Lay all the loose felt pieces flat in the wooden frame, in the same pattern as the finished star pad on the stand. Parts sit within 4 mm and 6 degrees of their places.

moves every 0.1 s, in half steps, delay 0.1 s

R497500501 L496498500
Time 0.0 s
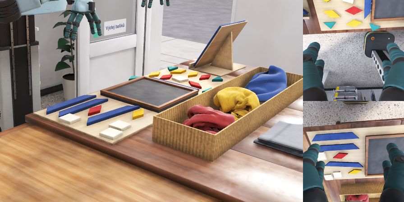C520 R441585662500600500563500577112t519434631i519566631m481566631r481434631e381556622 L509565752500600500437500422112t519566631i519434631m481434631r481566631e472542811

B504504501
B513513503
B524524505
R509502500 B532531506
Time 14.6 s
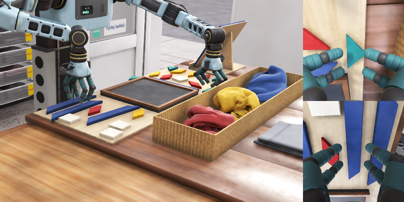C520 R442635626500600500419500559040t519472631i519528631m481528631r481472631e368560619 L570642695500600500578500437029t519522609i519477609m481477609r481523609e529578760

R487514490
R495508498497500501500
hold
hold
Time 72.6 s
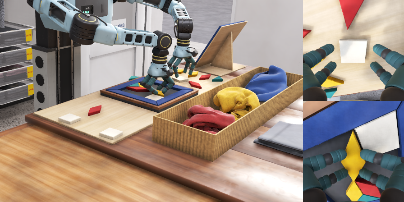C520 R514644667499600500415499448019t519483609i519517609m481517609r481483609e445575637 L541640733500600500421500438062t519539624i519461622m481461623r481539623e526571806

L497530501t500499500i500502499m500502499r500498499
L496524498t500496500i500507497m500507497r500493497
L496516500t500494500i500510496m500511496r500490496
Lt500493499i500511497m500511497r500489497
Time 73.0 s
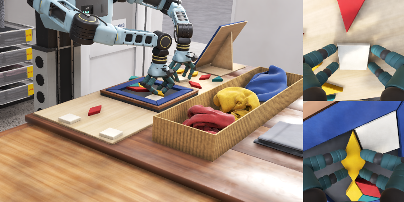C520 R514644667499600500415499448019t519483609i519517609m481517609r481483609e445575637 L541646733500600500421500438054t519536622i519465622m481465623r481535623e526572805

Lt500497499i500506498m500506498r500493498
Lr500494499
Li500505499r500495499
Lt500498499m500505499
Li500504499m500504499r500496499
Lt500499500
R496500498 Li500503499r500497499
Li500503500m500503500
Lt500499500i500502500m500502500r500497500
R496498498
hold
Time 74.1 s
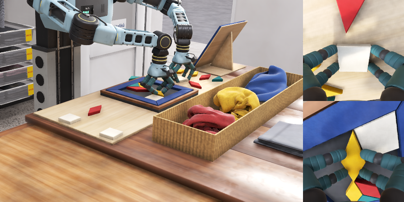C520 R513644666499600500415499448019t519483609i519517609m481517609r481483609e445575637 L541647733500600500421500438051t519534622i519467621m481467621r481534622e526573805

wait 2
Rt500502499i500496498m500496497r500504498 Lt500497500i500507499m500507499r500493499
Rt500501500i500501500m500501500r500501500 Lt500495499i500509498m500509498r500491498
Rt500498500i500502500m500502500r500498500 Lr500491498
Rt500495500i500505500m500505500r500495500 Li500509498m500509498r500491498
Rt500493500i500506500m500507500r500493500
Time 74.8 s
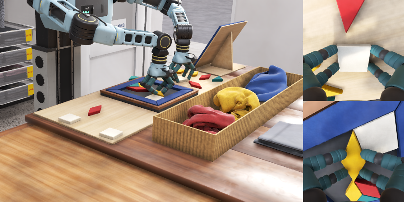C520 R513644666499600500415499448020t519483609i519518609m481518609r481483609e445575636 L541647733500600500421500438050t519534621i519468621m481467621r481533622e526573805

Rm500505500 L498500499
Rm500503500
hold
R498496499
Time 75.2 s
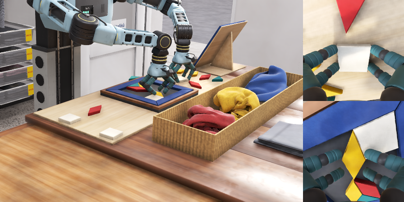C520 R513644666499600500415499448032t519476609i519524609m481524609r481476609e445575636 L541647733500600500421500438050t519533621i519468621m481467621r481533622e526573805

R498486499 L498496499
R491476496500502500500 L498488499
R481468488500508500500 L497478501
R460466472500518500500 L494466493
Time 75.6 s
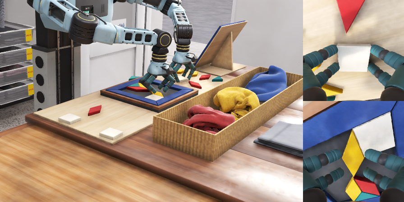C520 R513641666499600500414499448033t519476609i519524609m481524609r481476609e444574636 L541646733500600500421500438050t519534621i519468621m481467621r481533622e526573805

R435470450500530500500 L491458481500498500500
R407476429500542500500 L487452455500492500500
R383484409500554500500 L482444427500488500500
R367490396500562500500e360482426 L475450393500484500500e530510406
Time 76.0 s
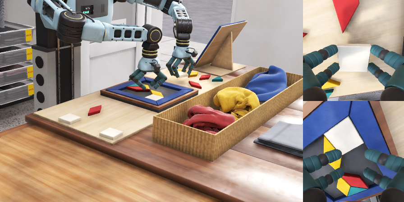C520 R502636657500600500406500465033t519476609i519524609m481524609r481476609e435573627 L540639728500600500423500436050t519534621i519468621m481467621r481533622e527572804

R358496390500566500500 L467462366500480500500
R356502391502566501500 L464480349500476500500
R357508394501566503500 L462494343500476500500
R368514403501560503500 L464504353498478499500
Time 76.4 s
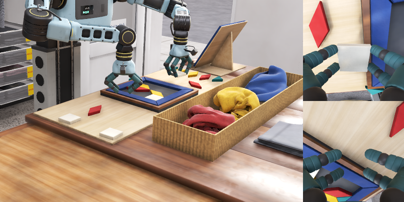C520 R478636639501600500400501503033t519476609i519524609m481524609r481476609e409570615 L535633705499600501431500427049t519534621i519468621m481467621r481533622e532574785

R386518415501552503500 L468512374498480499500
R413524435499540502500 L474522404496484498500
R440530456499528502500 L483532434496490498500
R465528476499518502500 L491532461496494498500
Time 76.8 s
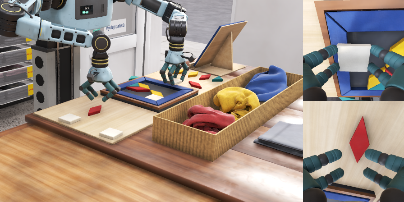C520 R460639624501600500405501532033t519476609i519524609m481524609r481476609e387566614 L530635684499600501440500420049t519534621i519468621m481467621r481533622e530577762

R482518490
hold
R497500501 L499502502
hold
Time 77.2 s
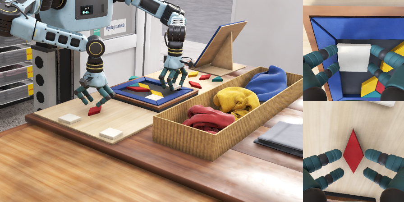C520 R457642622500600500407500537033t519476609i519524609m481524609r481476609e383566615 L529639681500600500441500419049t519534621i519468621m481467621r481533622e528579757

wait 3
R501498503
R502498505 L502500505
hold
hold
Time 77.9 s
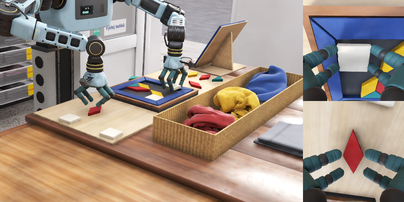C520 R457642622500600500407500537033t519476609i519524609m481524609r481476609e383566615 L529639681500600500441500419049t519534621i519468621m481467621r481533622e528579758

hold
hold
R499510502 L501502503507500494500
R499518502 L504504502513498490500
R499524502 L502508501516498489500
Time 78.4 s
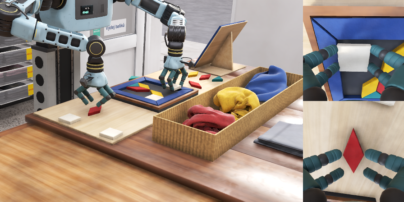C520 R457643622500600500407500537033t519476609i519524609m481524609r481476609e384567615 L530639681500600501441501419049t519534621i519468621m481467621r481533622e528579757

R499524502 L502508501513500490500
R499518502 L500508500
R498512504 L501506503504500495500
R498506504 L501504503
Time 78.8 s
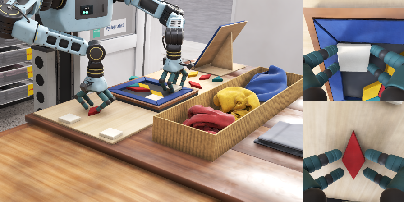C520 R457647622500600500407500537033t519476609i519524609m481524609r481476609e385568615 L530641681506599508442510419049t519534621i519468621m481467621r481533622e527579753

hold
hold
hold
Rt500505500i500495500m500495500r500505500 Lt500497499i500506499m500507499r500493499
Lt500499500i500502500m500502500r500498500
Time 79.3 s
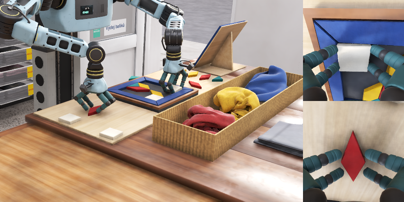C520 R457648622500600500407500537033t519476609i519524609m481524609r481476609e385568615 L531641681507599509442512419049t519534621i519468621m481467621r481533622e526579752

Rt500505500i500495500m500495500r500505500 Lt500501502i500499502m500499502r500501502
Rt500505500i500495500m500495500r500505500 Lt500502505i500498505m500498505r500502505
Rt500505500i500495500m500495500r500505500
Rt500505500i500495500m500495500r500505500
